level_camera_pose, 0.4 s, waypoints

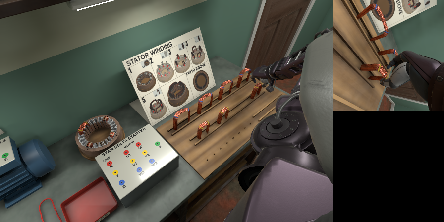R 406 589 692, 34 90 27, -62 0 78, 19, tips 12 17 105, 13 61 105, 5 37 62, -8 34 56, -17 33 50. Base. Camera 674, -3 74 67, 100 4 0
R602647423534590527438500578019t500500500i500500500m500500500r500500500l500500500 B500500500

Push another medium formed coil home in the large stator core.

R602650423535590528438500578019t500501500m500500499
